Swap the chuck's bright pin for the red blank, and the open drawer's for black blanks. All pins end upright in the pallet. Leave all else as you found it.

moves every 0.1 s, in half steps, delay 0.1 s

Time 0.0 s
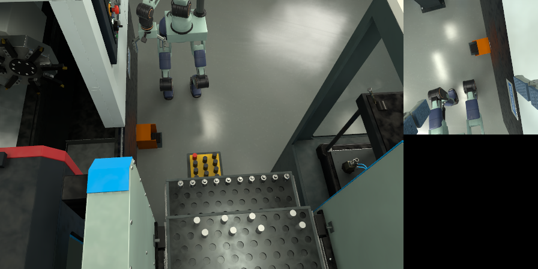C562 R442866583500600500401500489138e480784660

hold
R500496500
R500488500e500488500
R500478500e500476500
R500468500e500464500
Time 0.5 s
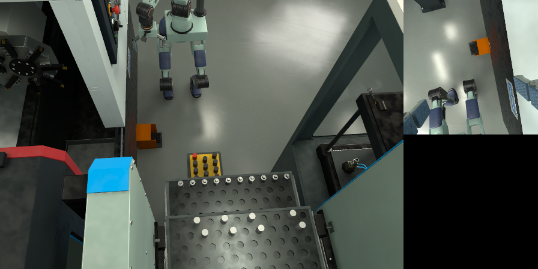C562 R442864583499600500401499489138e480784660

R500456500e500458500
R500448500e500456500
R500446500e500456500
R500454500e500458500
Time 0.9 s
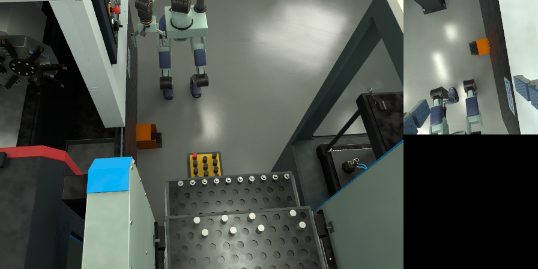C562 R442854583499600500401499489138e480775660

R500460500e500460500
R500462500e500460500
R500460500e500460500
R500462500e500460500
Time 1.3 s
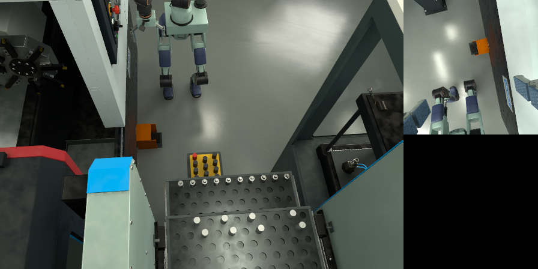C562 R442845583499600500401499489138e480766660

R500462500e500460500
R500458500e500458500
R500458500e500458500
R500458500e500458500
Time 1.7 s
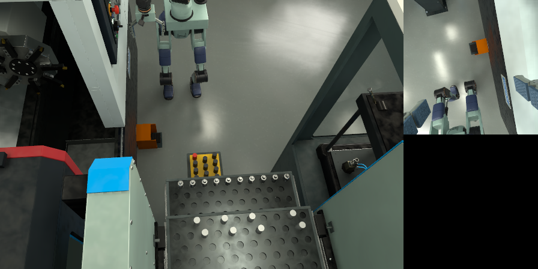C562 R442836583499600500401500489138e480757660

R500462500e500460500
R500462500e500460500
R500458500e500458500
R500458500e500458500
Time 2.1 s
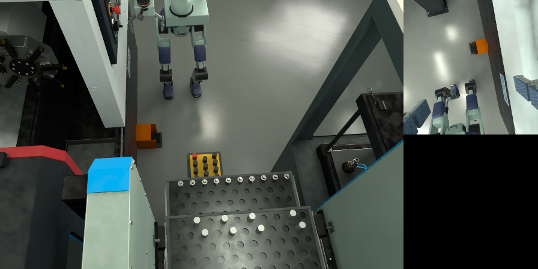C562 R442827583499600500401499489138e480748660

R500460500e500458500
R500468500e499458498
R500480500e499466498
R500490500
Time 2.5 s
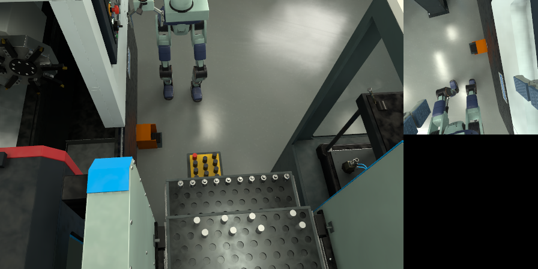C562 R442819583499600500401500489138e480739660

hold
hold
hold
hold
hold
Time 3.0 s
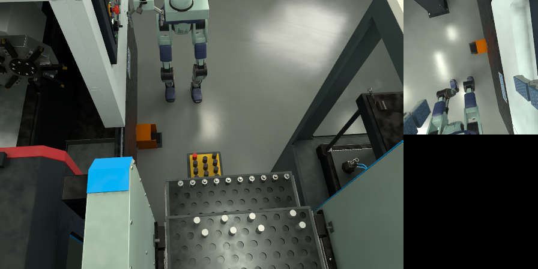C562 R442819583499600500401500489138e480737660

R500500500 B501503500
B504509500
B508516500
B512523500
B514528500
